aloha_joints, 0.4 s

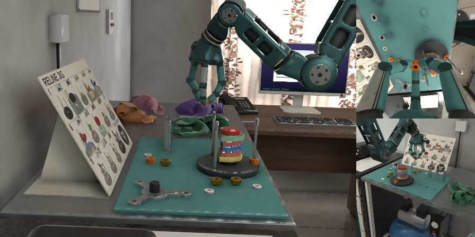R joints 2 16 115 -22 -96 -153, 487 -57 184, 1 0 -100, -78 62 -1, 18, tips 0 -17 151, 14 8 151, -15 9 151. Torso joints 844. Base. Camera 536 1129 400, 2 -97 -23, -100 -3 3
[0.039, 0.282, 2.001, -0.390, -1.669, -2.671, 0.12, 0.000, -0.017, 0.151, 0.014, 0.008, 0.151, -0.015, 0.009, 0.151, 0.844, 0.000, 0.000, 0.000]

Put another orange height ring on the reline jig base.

[-0.002, 0.233, 2.102, -0.435, -1.746, -2.652, 0.02, 0.000, -0.009, 0.148, 0.003, 0.001, 0.146, -0.002, 0.001, 0.145, 0.844, 0.000, 0.000, 0.000]
